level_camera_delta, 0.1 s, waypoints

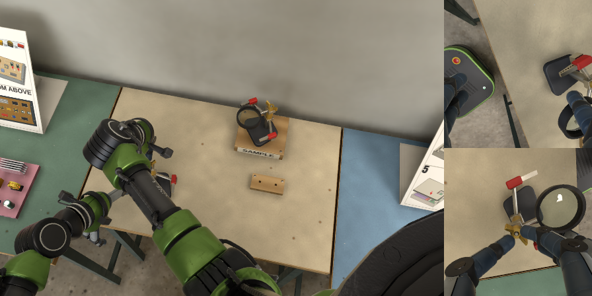R -169 855 380, 0 100 0, -34 0 -94, 16, tips 0 -12 145, 12 11 146, -12 31 146. L -242 901 259, 15 96 22, 53 -26 81, 120, tips 0 69 145, 12 -68 146, -12 -68 147. Base. Camera 995, 2 90 44, 100 -2 0

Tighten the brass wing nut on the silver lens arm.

R502506502500555500501t500500500i500500500m500500500 L500499501500499500499t500500500i500501500m500500501 B500500500
